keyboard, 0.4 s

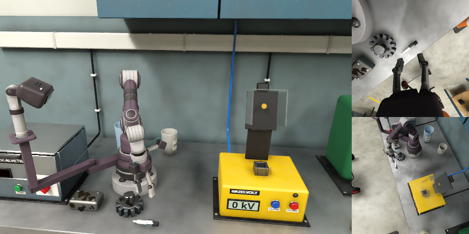R -91 502 680, 9 100 3, 85 -6 -52, 35. Camera 1534, 0 37 93, 100 0 0

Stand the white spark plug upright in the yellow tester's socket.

> a10 f18 i2 e16 l3 x5
